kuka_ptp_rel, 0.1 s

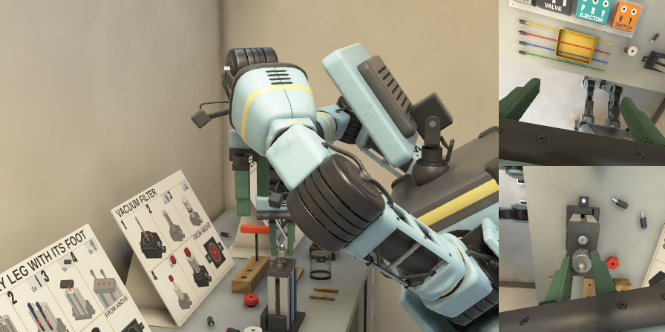R joints 155 27 -107 109 -63 80 147, 448 -92 178, 1 0 -100, 95 30 1, 25. L joints 170 48 -94 97 128 -115 57, 410 264 385, 0 -1 -100, 0 -100 1, 110. Torso joints 331. Base. Camera 110 1341 679, 27 -94 -21, -96 -27 -2

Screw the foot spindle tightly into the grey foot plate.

R: PTP_REL {A1 0.07, A2 0.00, A3 -0.02, A4 0.07, A5 0.05, A6 -0.13, A7 1.11}
R: GRIP(40.3)
L: PTP_REL {A1 0.03, A2 0.12, A3 0.02, A4 0.08, A5 0.01, A6 -0.02, A7 -0.01}
